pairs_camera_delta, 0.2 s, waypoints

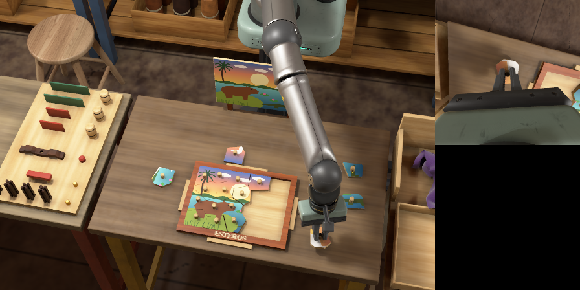R 263 230 1579, 7 71 70, -99 12 -3, 11. Base. Camera 1480, -5 -58 -81

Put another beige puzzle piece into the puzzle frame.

position x=-6 y=-16 z=-9 rotation rx=-0.1 ry=-1.7 rz=-2.4 grip=-3 | base forward=+0 left=+0 turn_left=+0.0
